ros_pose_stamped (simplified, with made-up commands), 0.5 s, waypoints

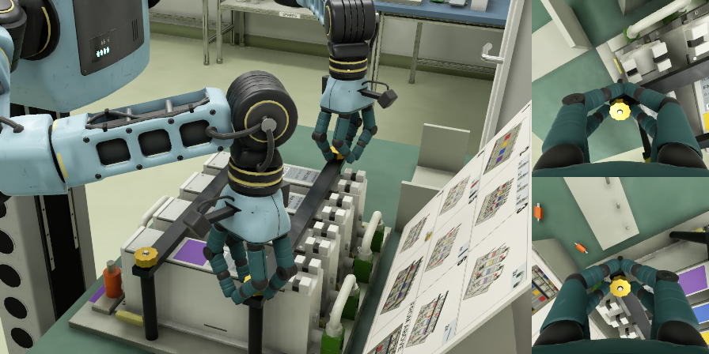R 494 -342 156, -3 -7 -100, -91 42 0, 0, tips 19 -7 129, 19 7 128, -19 20 132, -19 -20 131. L 518 45 155, 7 -3 -100, -45 -89 0, 0, tips 19 10 127, 19 -4 125, -19 -20 131, -19 20 131. Base. Camera 710 -896 636, -29 82 -49, 94 35 3
right_pose: {position: {x: 0.4941, y: -0.3423, z: 0.1557}, orientation: {x: 0.538, y: -0.842, z: 0.021, w: 0.034}}
right_gripper: {position: 0.0000}
right_thumb: {thumb_x: 0.0186, thumb_y: -0.0071, thumb_z: 0.1286}
right_index: {index_x: 0.0186, index_y: 0.0071, index_z: 0.1279}
right_middle: {middle_x: -0.0186, middle_y: 0.0196, middle_z: 0.1316}
right_ring: {ring_x: -0.0186, ring_y: -0.0203, ring_z: 0.1314}
left_pose: {position: {x: 0.5181, y: 0.0451, z: 0.1550}, orientation: {x: 0.972, y: -0.230, z: 0.038, w: 0.007}}
left_gripper: {position: 0.0000}
left_thumb: {thumb_x: 0.0187, thumb_y: 0.0097, thumb_z: 0.1270}
left_index: {index_x: 0.0186, index_y: -0.0037, index_z: 0.1249}
left_middle: {middle_x: -0.0186, middle_y: -0.0202, middle_z: 0.1310}
left_ring: {ring_x: -0.0186, ring_y: 0.0198, ring_z: 0.1311}
base: {forward: 0.0000, left: 0.0000, turn_left: 0.000}

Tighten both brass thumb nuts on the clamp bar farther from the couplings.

right_pose: {position: {x: 0.4842, y: -0.3243, z: 0.1560}, orientation: {x: -0.075, y: -0.996, z: -0.003, w: 0.043}}
right_thumb: {thumb_x: 0.0186, thumb_y: -0.0014, thumb_z: 0.1261}
right_index: {index_x: 0.0186, index_y: -0.0031, index_z: 0.1227}
right_middle: {middle_x: -0.0186, middle_y: -0.0036, middle_z: 0.1217}
right_ring: {ring_x: -0.0186, ring_y: 0.0012, ring_z: 0.1225}
left_pose: {position: {x: 0.4993, y: 0.0359, z: 0.1551}, orientation: {x: 0.638, y: -0.769, z: 0.026, w: 0.031}}
left_thumb: {thumb_x: 0.0187, thumb_y: 0.0082, thumb_z: 0.1271}
left_index: {index_x: 0.0186, index_y: -0.0017, index_z: 0.1247}
left_middle: {middle_x: -0.0186, middle_y: -0.0012, middle_z: 0.1231}
left_ring: {ring_x: -0.0186, ring_y: 0.0013, ring_z: 0.1235}
